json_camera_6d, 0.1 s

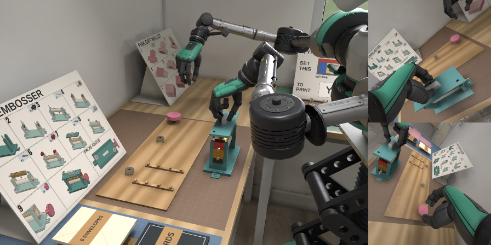R 25 -159 1252, -1 91 41, -58 33 -74, 28, tips 15 25 124, 23 69 126, 6 68 126, -10 40 66, -21 39 60. L 121 -18 1005, -2 90 44, 94 16 -29, 8, tips 16 -34 124, 23 -57 125, 5 -57 125, -11 -43 56, -22 -42 51. Base. Camera 1295, 1 -91 -42
{"right": {"position": [0.025, -0.159, 1.252], "rotation": [0.813, 0.247, -0.528, -0.583, 0.331, -0.742], "gripper": 0.028, "thumb": [0.015, 0.025, 0.124], "index": [0.023, 0.069, 0.126], "middle": [0.006, 0.068, 0.126], "ring": [-0.010, 0.040, 0.066], "little": [-0.021, 0.039, 0.060]}, "left": {"position": [0.121, -0.018, 1.005], "rotation": [0.330, -0.408, 0.851, 0.944, 0.157, -0.290], "gripper": 0.008, "thumb": [0.016, -0.034, 0.124], "index": [0.023, -0.057, 0.125], "middle": [0.005, -0.057, 0.125], "ring": [-0.011, -0.043, 0.056], "little": [-0.022, -0.042, 0.051]}, "base": [0.000, 0.000, 0.000]}

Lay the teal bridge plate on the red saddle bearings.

{"right": {"position": [0.025, -0.159, 1.252], "rotation": [0.813, 0.247, -0.528, -0.583, 0.331, -0.742], "gripper": 0.028, "thumb": [0.014, 0.024, 0.124], "index": [0.023, 0.069, 0.126], "middle": [0.006, 0.068, 0.126], "ring": [-0.010, 0.040, 0.066], "little": [-0.021, 0.039, 0.060]}, "left": {"position": [0.122, -0.014, 1.007], "rotation": [0.329, -0.409, 0.851, 0.944, 0.158, -0.289], "gripper": 0.000, "thumb": [0.018, -0.060, 0.114], "index": [0.021, -0.044, 0.120], "middle": [0.005, -0.045, 0.120], "ring": [-0.011, -0.043, 0.056], "little": [-0.022, -0.042, 0.051]}, "base": [0.000, 0.000, 0.000]}
